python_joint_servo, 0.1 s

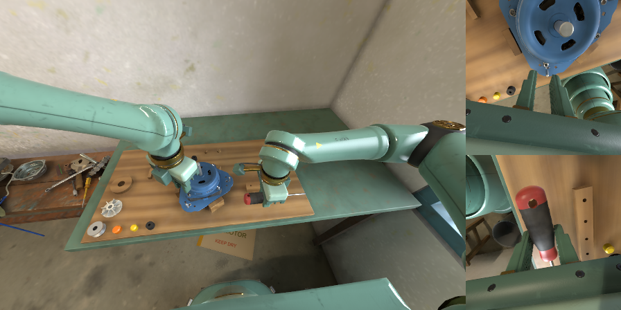R joints 86 39 -93 127 -138 105 -35, 365 -128 79, -1 1 -100, 100 0 -1, 31. L joints 119 29 -116 121 120 -80 74, 397 107 138, 0 1 -100, -58 -82 0, 20. Torso joints 290. Base. Camera 163 -8 523, 65 -7 -75, -11 -99 0
right.servo_j([1.496, 0.689, -1.615, 2.223, -2.406, 1.838, -0.611])
right.gripper.move(0.031)
left.servo_j([2.079, 0.504, -2.032, 2.108, 2.097, -1.400, 1.288])
left.gripper.move(0.020)
torso.move(0.290)
base.move(0.000, 0.000, 0.000)

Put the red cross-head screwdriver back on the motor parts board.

right.servo_j([1.436, 0.677, -1.666, 2.189, -2.473, 1.787, -0.592])
right.gripper.move(0.022)
left.servo_j([2.047, 0.500, -2.045, 2.108, 2.043, -1.378, 1.300])
